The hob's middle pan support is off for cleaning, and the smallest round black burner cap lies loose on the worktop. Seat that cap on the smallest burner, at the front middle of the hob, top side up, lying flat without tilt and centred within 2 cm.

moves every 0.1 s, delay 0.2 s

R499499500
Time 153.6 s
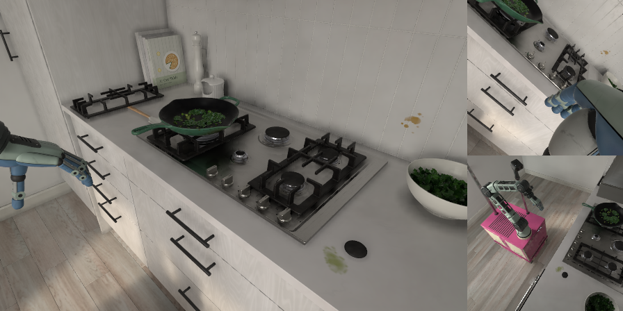C531 R423574349500600500571500571081t513490603i518589604m503589605r489590602l476588586e350557246

hold
Ri501500500r500491501l500498501
Rm501500500r500464495l502480506
Ri502500500m502500500r502447473l505455497
Rr502457456l506449473
Rl503468461
Rl502490471
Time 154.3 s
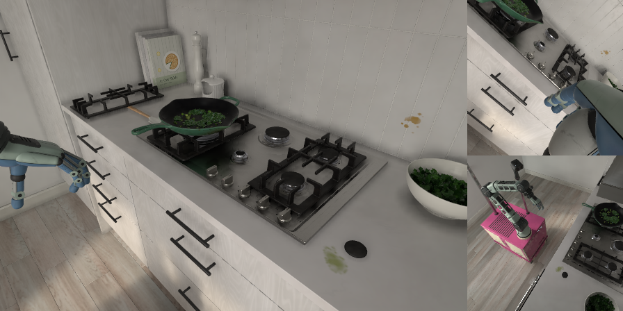C531 R423574349500600500571500571081t513490603i519589604m504589605r489553596l478565591e350557246

Rl500500486
Rt500501500i500499500m500499500r500501496l501501495
R505501500t500505501i500492501m500495500
R514502501500501500500t500505501
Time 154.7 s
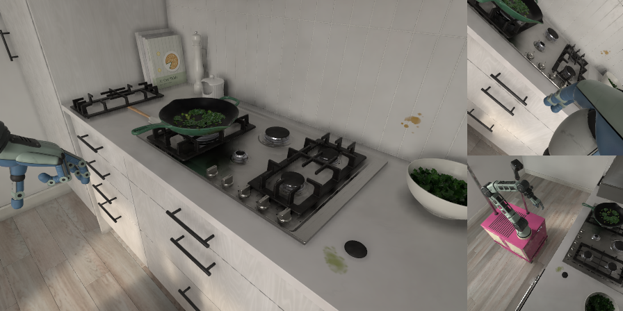C531 R423574349500600500571500571081t513489603i520589604m505589605r491533559l482532553e350557246

R521503503500502500500t500508501i500494501m500495500
R526504504500503500500m500495500r500500499
R530505504500503500500t500502500m500499500
R534506504500503500500t500512501i500493500m500494500r500500498l500500499
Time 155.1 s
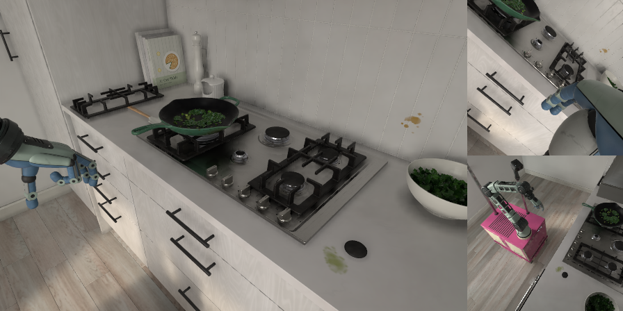C531 R428575350500600500572500569075t513495604i520581605m505584605r491534556l482533550e352555248

R537506503500503499500t500501500i500501500m500499500r500500499l500499500
R539506504500503499500t500511500i500497500m500493500r500500499l500500499
R542507505500503500500t500495499i500503499m500501500r500500501l500500501
R544507506500504500500m500501500
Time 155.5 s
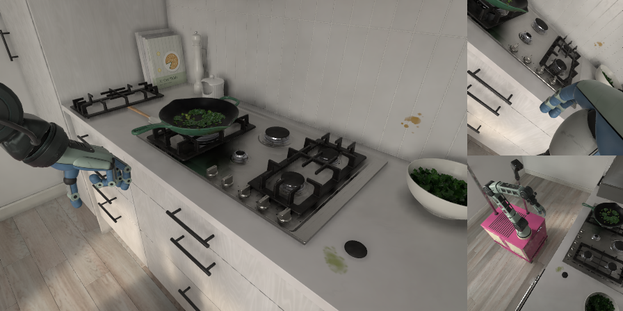C531 R443577352500600500575500566061t513504605i520577606m505579605r491534555l482533550e358550255

R546507507501504500500
R548508508501504499500i500501500
R548508507500504499500
R549506506500504499500
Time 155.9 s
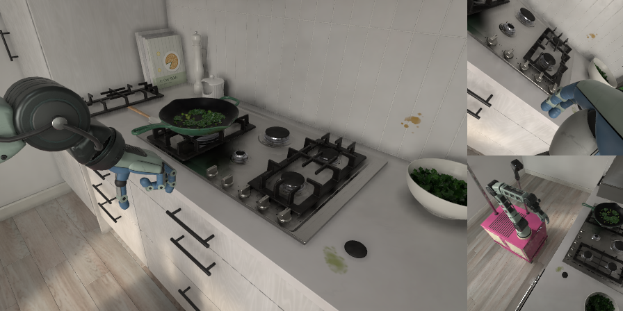C531 R463581354499600500578500562067t513500604i520579605m505580605r491534556l482533551e368543265

R550506506500505500500
R551506506500505500500
R550506506500504499500
R550507506500504499500
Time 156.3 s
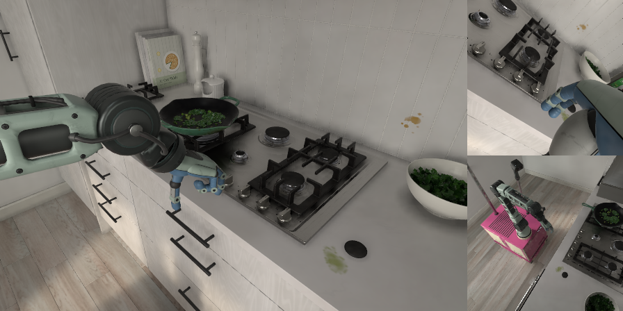C531 R485584357500600500582500557068t513499604i520580605m505580605r491534556l482533551e382538277

R548508506500504500500
R547508505500504500500
R544507504500504499500
R542507504500504499500
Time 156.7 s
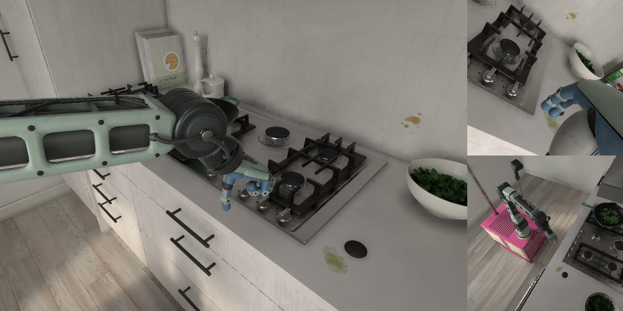C531 R507588360499600500586501552068t513499604i520580605m505580605r491534556l482533551e398535290

R539506505501503499500
R536506505501503499500
R533506504500503500500
R529504504500503500500
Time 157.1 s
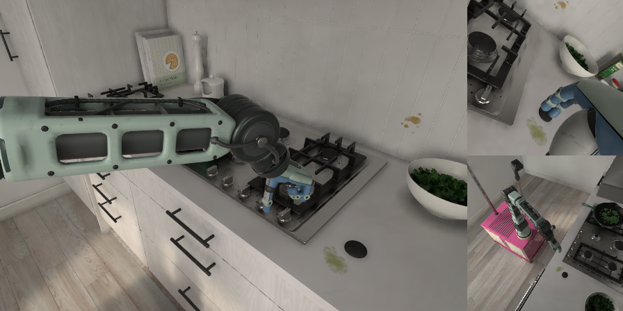C531 R526591362500600500588500547068t513499604i520580605m505580605r491534556l482533551e412536300

R527503503
R522502502500502499500
R514501501
R505499500
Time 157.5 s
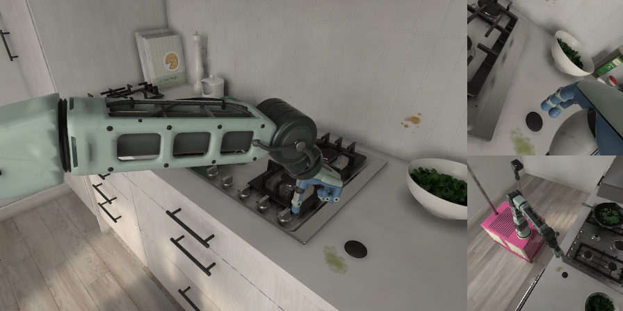C531 R540593364500600500590500543068t513499604i520580605m505580605r491534556l482533551e423538307

hold
hold
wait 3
R497497499
hold
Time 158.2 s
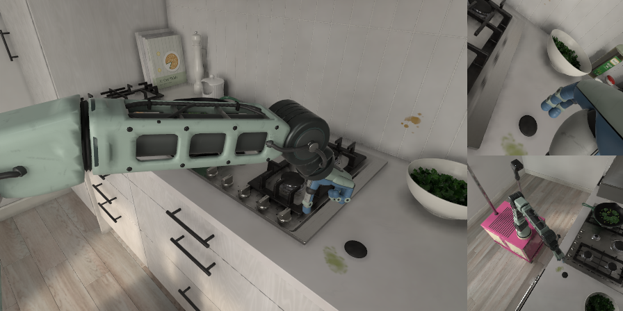C531 R545594364500600500591500542068t513499604i520580605m505580605r491534556l482533551e426539309

hold
hold
R506501501
R513504502
R518508502
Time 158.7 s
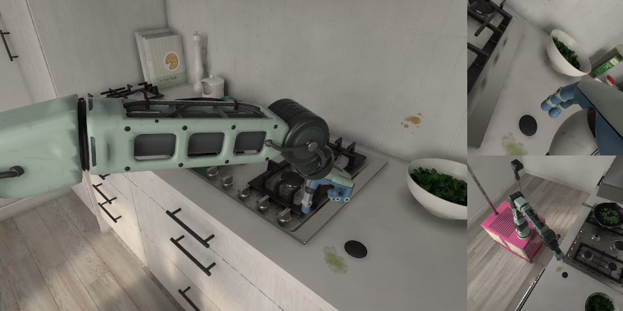C531 R544594364500600500591500542068t513499604i520580605m505580605r491534556l482533551e426539309

R521509502
R523512502
R524513502
R523516502
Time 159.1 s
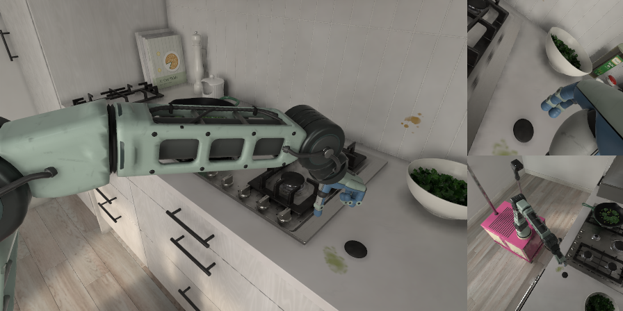C531 R552597365500600500591500542068t513499604i520580605m505580605r491534556l482533551e433541312

R520518502
R518519501
R515520501
R511520501
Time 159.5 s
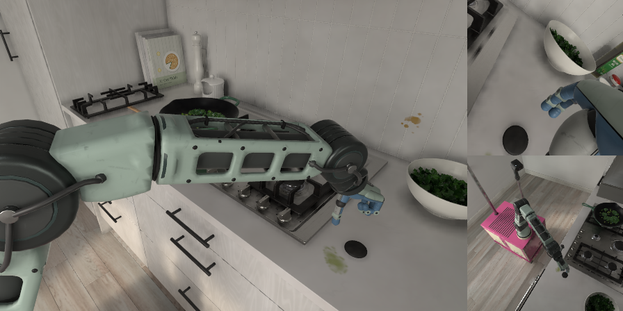C531 R562605366500600500591500542068t513499604i520580605m505580605r491534556l482533551e442545316

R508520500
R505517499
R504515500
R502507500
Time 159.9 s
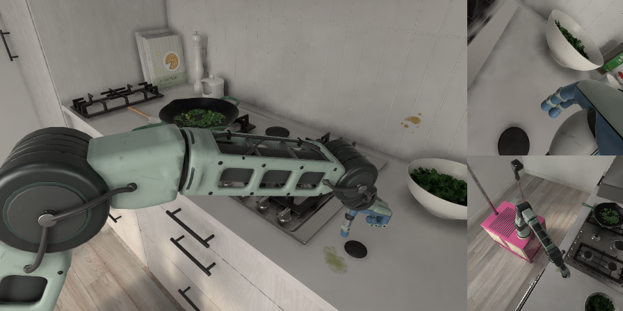C531 R568614366500600500591500542068t513499604i520580605m505580605r491534556l482533551e449549318

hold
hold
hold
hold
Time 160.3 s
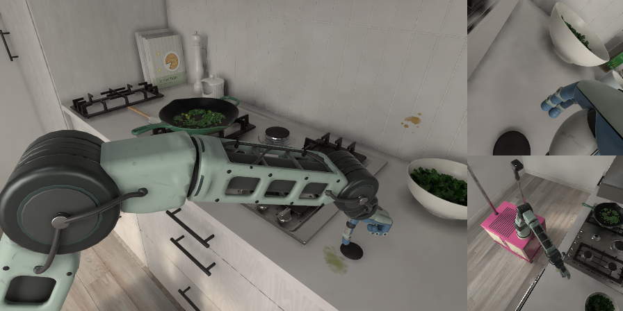C531 R570619366500600500591500542068t513499604i520580605m505580605r491534556l482533551e451550319

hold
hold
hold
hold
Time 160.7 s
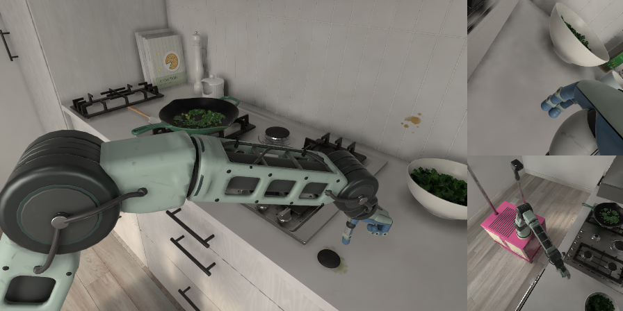C531 R570619366500600500591500542068t513499604i520580605m505580605r491534556l482533551e450550319

R494499498
R489499497
R485498496
R483499495
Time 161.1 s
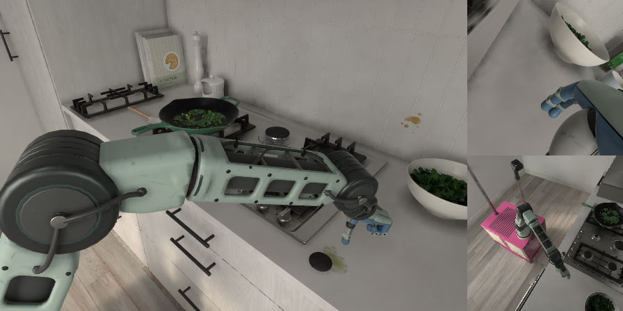C531 R569619366500600500591500542068t513499604i520580605m505580605r491534556l482533551e450549318

R481501494
R480501494
R481502494
R482503494
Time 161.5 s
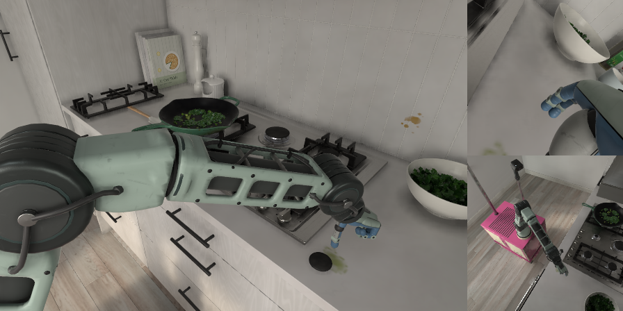C531 R562619364500600500591500542068t513499604i520580605m505580605r491534556l482533551e444546316

R483504494
R485505494
R488506495
R491505497
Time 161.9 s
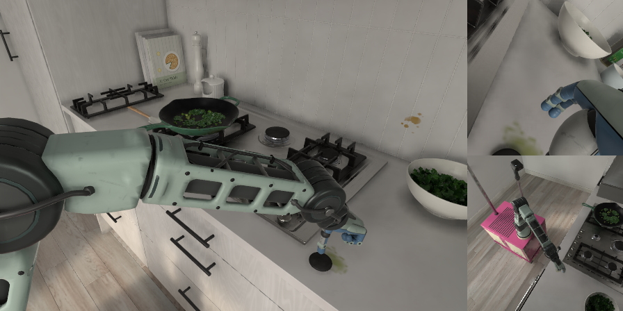C531 R554621362500600500591499542068t513499604i520580605m505580605r491534556l482533551e438543313

R494503498
hold
hold
hold
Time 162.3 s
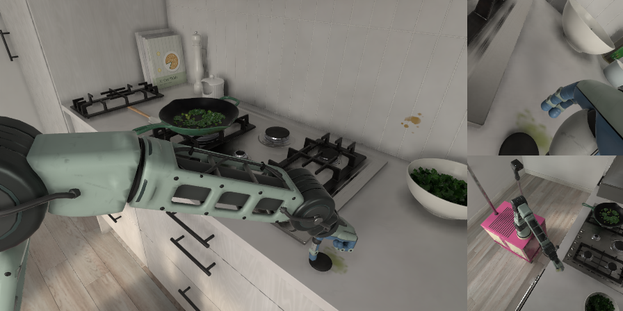C531 R551624360500600500591500542068t513499604i520580605m505580605r491534556l482533551e436542312

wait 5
R497499499
R495499498
R492499498
R491500497
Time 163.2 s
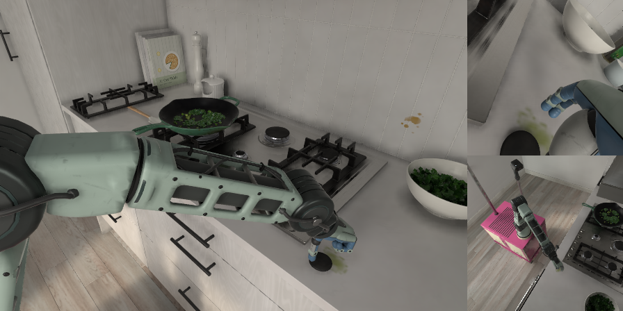C531 R550624360500600500591500542068t513499604i520580605m505580605r491534556l482533551e435542312

R492502497
R493503497
R495504498
R497504500
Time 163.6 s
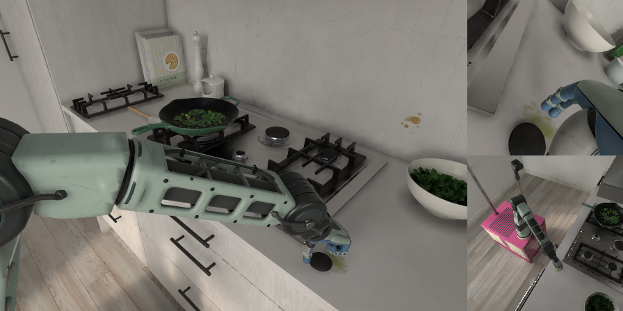C531 R547625359500600500591500542068t513499604i520580605m505580605r491534556l482533551e433541311

R498504500
R499503500
R499503500
R498502500
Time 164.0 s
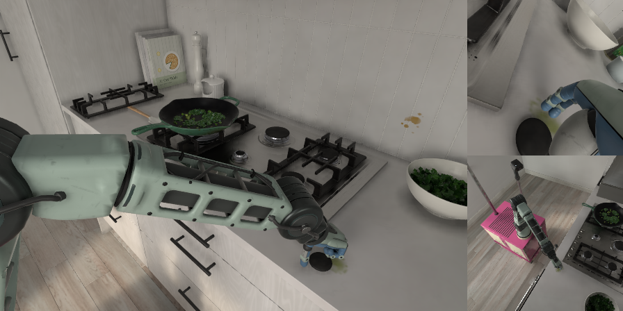C531 R546627359500600500591500542068t513499604i520580605m505580605r491534556l482533551e433541311

R498501499
hold
hold
hold
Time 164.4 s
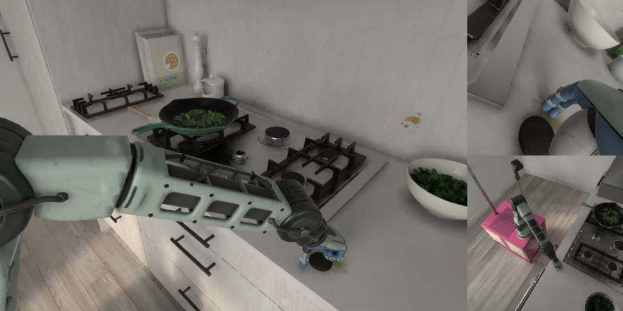C531 R546628359500600500591500542068t513499604i520580605m505580605r491534556l482533551e433541311

R499500500
hold
R499500500
R499500499
hold
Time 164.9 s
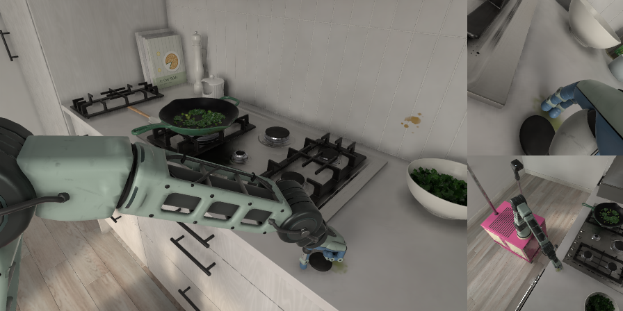C531 R546629359500600500591500542068t513499604i520580605m505580605r491534556l482533551e433541311

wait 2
Rt500506500i500494500m500495500
hold
R499500500t500506500i500495500m500495500
Rt500506500i500495500m500495500
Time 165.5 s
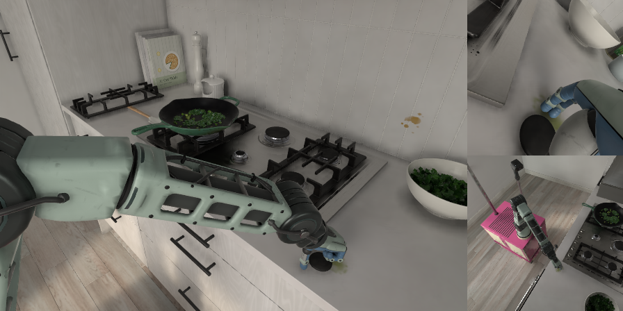C531 R546629359501600500591499542063t513502604i520577605m505579605r491534556l482533551e433541311

Rt500506500i500494500m500495500
Rm500495500
Rt500505500i500495500m500495500
Rt500505500i500495500m500495500
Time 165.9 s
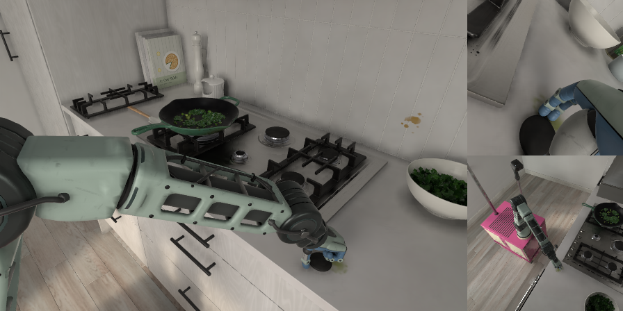C531 R546629359500600500591500542052t513507604i520570605m505574605r491534556l482533551e434541311

Rt500505500i500495500m500495500
Rt500505500i501500500m500495500
Rt500501500i500501500m500495500
Rm500495500
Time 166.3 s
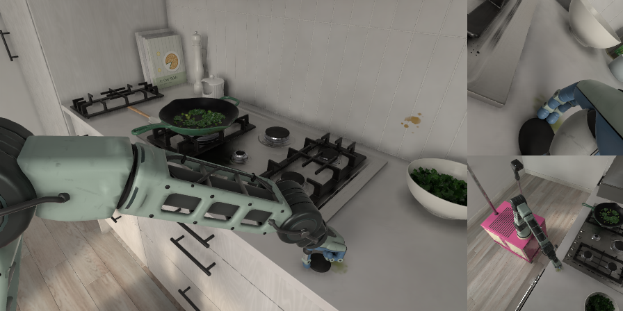C531 R546629359500600500591500542046t513509604i520566605m505569605r491534556l482533551e434541311

Rt500506500i499497500m500499500r500500499l500500499
Rt501512499i499494499m500497499r500500497l500500498
Rt501517498i499491499m500494499l501500498
Rl501500498
Rt501517498i500492499m500492499r500500498l501500498
R499499500r500500498
R499498500r500500498l500500498
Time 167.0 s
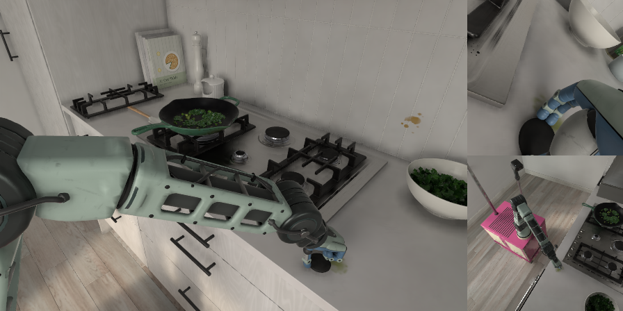C531 R546629359500600500591500542043t513510604i520565605m505567605r492534553l482533548e434541311

R499496499i499492499r500500498l500500498
R499494499t501515498i499493499r500500498
R499494499t500508499i499496500m500496499r500501498l500501498
R499491500
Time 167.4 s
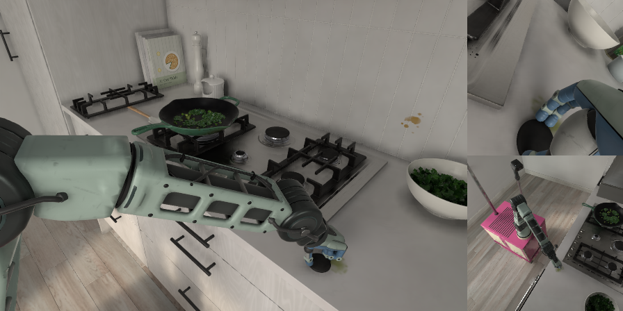C531 R546628359500600500591500542034t513516604i520561605m505565605r492533551l482533546e433541311

R499489500t501510499i499495500m500494499
R499489500
R499489500t501512498i499494499m500493499r500501499l500501499
R499490499t501513497
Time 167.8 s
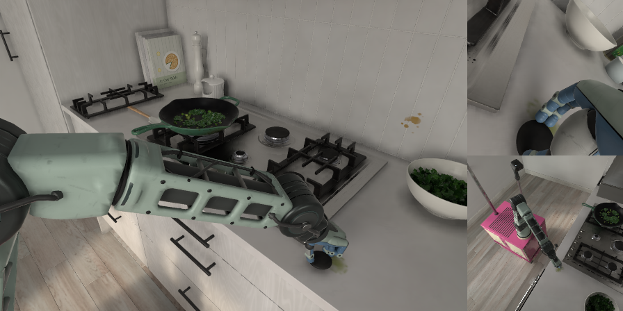C531 R546625359500600500591500542034t512516604i520560606m505565605r492534549l482534544e432541310

R499492499
R499495499
Rr500501499
hold
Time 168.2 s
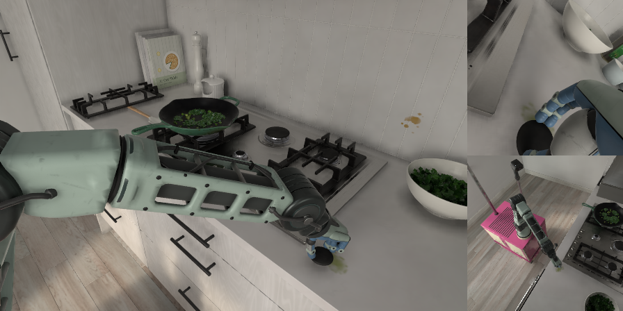C531 R546622359500600500591500542034t512516604i520560606m505565606r492535548l482535543e431541310

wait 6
R497493502
R496487505
R496483506
R496483508
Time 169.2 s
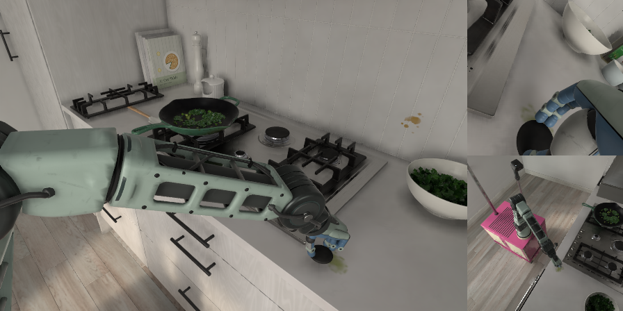C531 R546620359500600500591500542034t512516604i520560606m505565606r492536547l482535543e431540310

R494486509
R493488510
R492490513
R489492515
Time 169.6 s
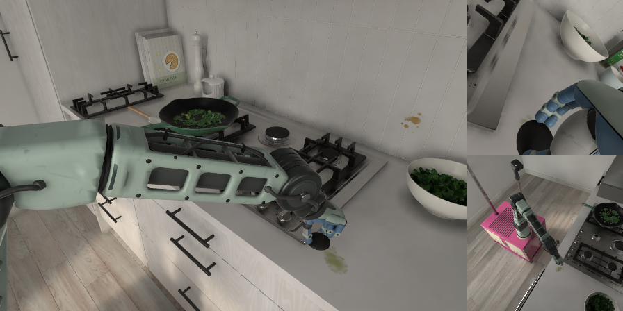C531 R544614363500600500591500542034t512516604i520560606m505565606r492536547l482535543e429540310

R487492517
R486492520
R485493523
R483493525
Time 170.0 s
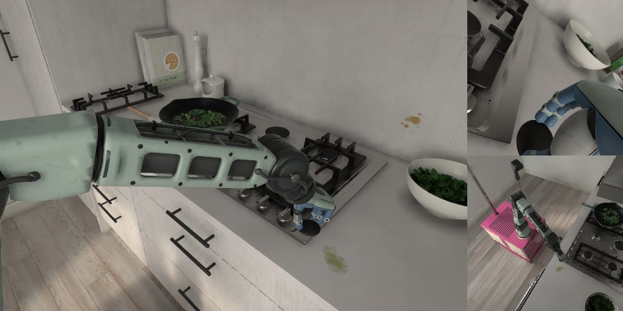C531 R540611370500600500591500542034t512516604i520560606m505565606r492536547l482535543e426539311

R483493526
R484494527
R483496529
R482497529
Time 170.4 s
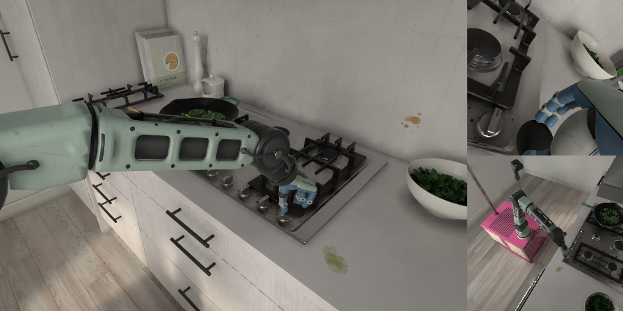C531 R533609381500600500591500542034t512516604i520560606m505565606r492536547l482535543e424539313

R482497529
R484497528
R485498528
R484499528
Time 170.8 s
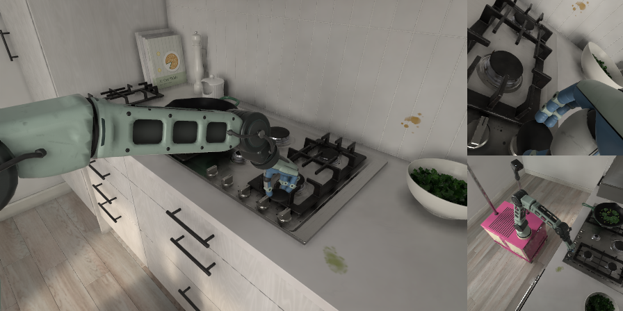C531 R526608394500600500591500542034t512516604i520560606m505565606r492536547l482535543e423540317

R483498529
R484497529
R484498530
R485499530
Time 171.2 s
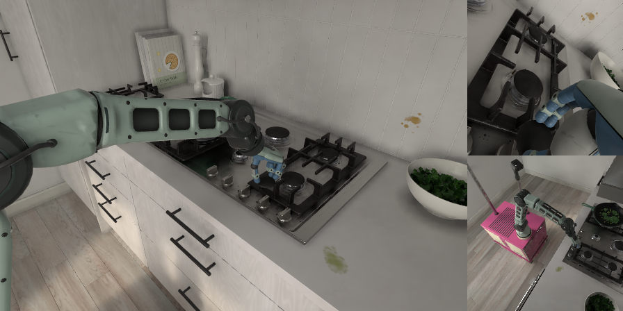C531 R519607407500600500591500542034t512516604i520560606m505565606r492536547l482535543e423541322

R486498528
R487498528
R487499528
R488499528
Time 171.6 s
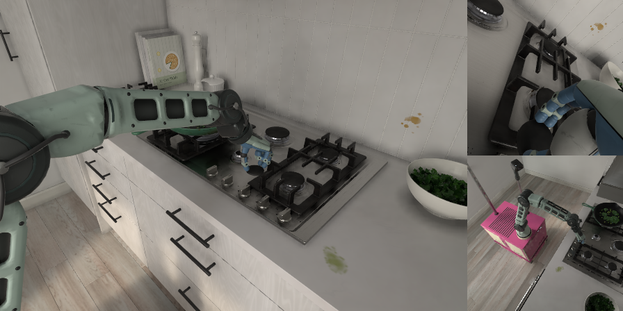C531 R513607420500600500591500542034t512516604i520560606m505565606r492536547l482535543e423543328

R489499527
R490499526
R492501525
R494501523
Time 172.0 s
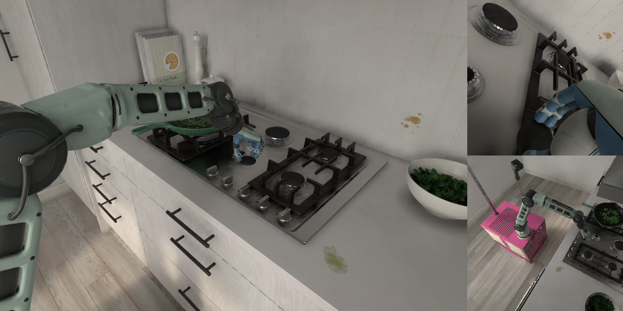C531 R509608433500600500591500542034t512516604i520560606m506565606r492536547l482535543e424546336

R494503522
R494504522
R496504521
R497504519
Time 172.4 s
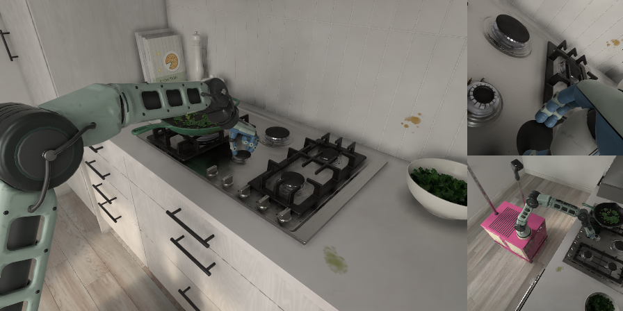C531 R506609444500600500591500542034t512516604i520560606m506565606r492536547l482535543e425549343

R497504517
R498504516
R498502514
R499502511
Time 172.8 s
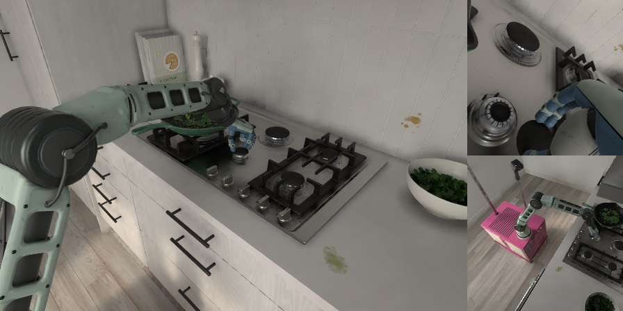C531 R505612452500600500591500542034t512516604i520560606m506565606r492536547l482535543e426553350

R499500506
hold
hold
hold
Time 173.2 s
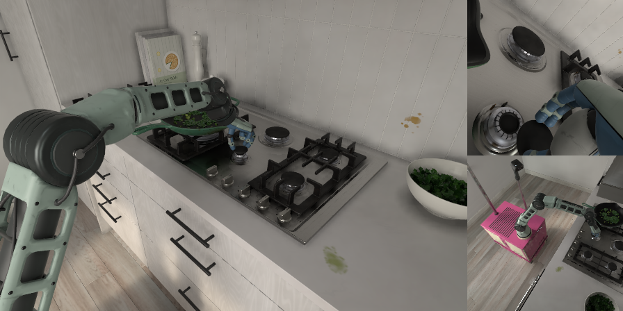C531 R505613456500600500591500542034t512516604i520560606m506565606r492536547l482535543e427556354

hold
hold
R500498499
hold
R500499499
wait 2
R500498501
R500499503
R499501506501500499500
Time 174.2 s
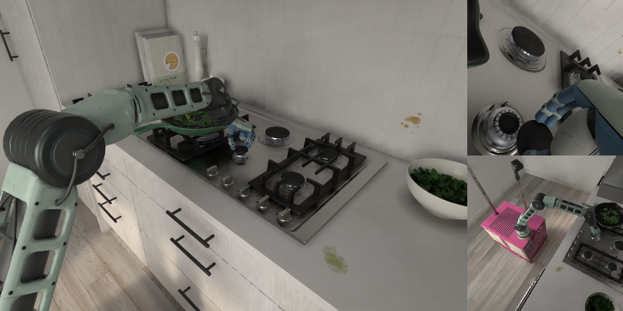C531 R505613456500600500591500542034t512516604i520560606m506565606r492536547l482535543e427556354

R498502509
R499503510501500499500
R500504510501500499500
R499504510501500499500
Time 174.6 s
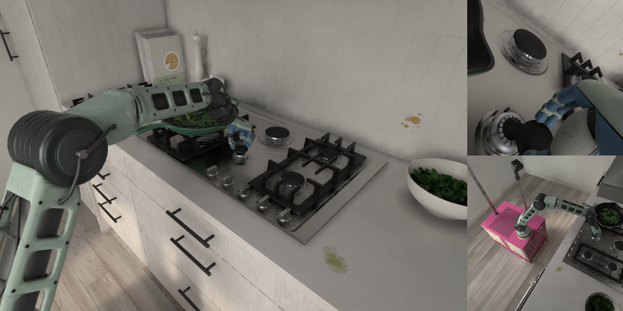C531 R505614459501600501591499542034t512516604i520560606m506565606r492536547l482535543e428557356

R499504509501500499500
R500504506501500499500
R500505503
R500505501
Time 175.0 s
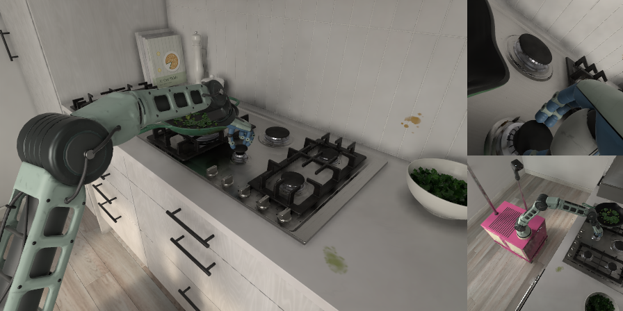C531 R505616464503600502591497542034t512516604i520560606m506565606r492536547l482535543e428560360

R500505500
R500503500
R499502499
R500501499
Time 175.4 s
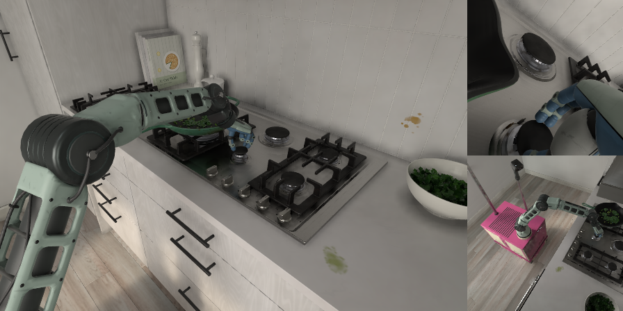C531 R505619465503600503591496542034t512516604i520560606m506565606r492536547l482535543e428561361

R500501499
hold
R499499499
hold
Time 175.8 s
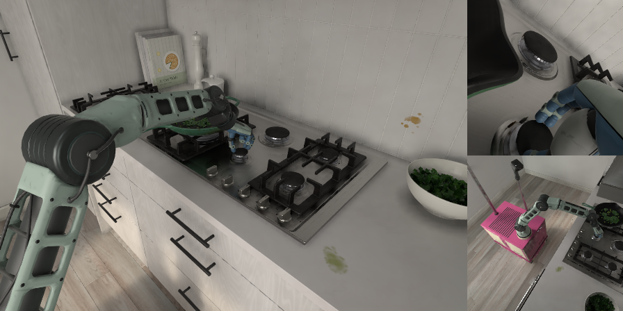C531 R506620465503600503591496542034t512516604i520560606m506565606r492536547l482535543e428561361

hold
R499499499
R499500499
hold
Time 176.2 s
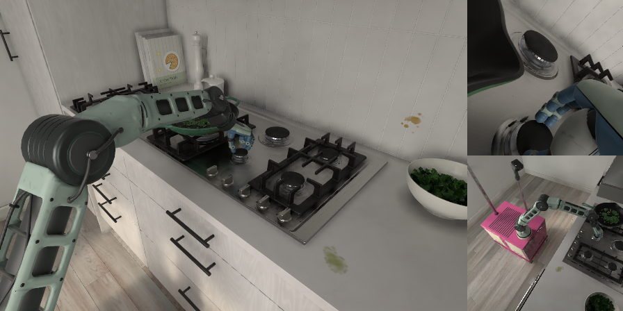C531 R506620465503600503591496542034t512516604i520560606m506565606r492536547l482535543e428561361

R499500499
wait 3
Rt501505500i500501500m500499499r500499501l500499501
R499499500t501490501i500513501m500510500r500497503l501498504
Rt501480501i500520500m500517500r500498507l501498505
Rt501478500i500519499m500516500l500499503
